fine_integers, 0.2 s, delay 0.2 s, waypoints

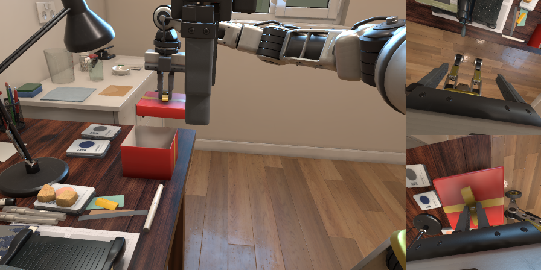R 483 -521 189, 4 3 -100, -100 -8 -4, 15. L 341 -11 372, 0 0 -100, 0 -100 0, 110. Camera 322 288 467, 5 -90 -44, -100 -8 4
48311,-52127,18891,-22759,20984,-88,1548,34137,-1051,37212,31412,10,-5,11000

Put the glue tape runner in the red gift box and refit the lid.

49932,-44560,16362,-22506,20779,-18,38,34133,-1054,37216,31409,12,-2,11000
